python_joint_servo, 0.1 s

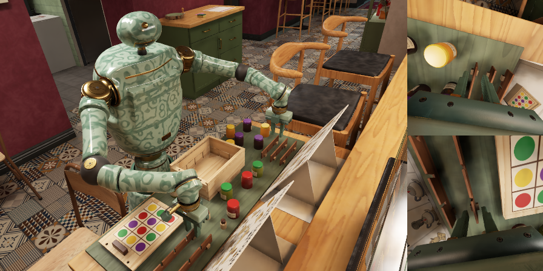R joints 70 42 -65 78 102 -108 -24, 568 -303 46, 0 0 -100, -100 0 0, 30. L joints 71 49 -64 83 106 -110 -25, 552 340 70, 0 0 -100, 100 0 0, 30. Torso joints 269. Base. Camera 1014 -724 813, -55 63 -55, 78 62 -7
right.servo_j([1.225, 0.725, -1.129, 1.354, 1.784, -1.891, -0.422])
right.gripper.move(0.030)
left.servo_j([1.232, 0.847, -1.110, 1.442, 1.856, -1.927, -0.429])
left.gripper.move(0.030)
torso.move(0.269)
base.move(0.000, 0.000, 0.000)

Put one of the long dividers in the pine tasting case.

right.servo_j([1.211, 0.719, -1.128, 1.345, 1.765, -1.870, -0.436])
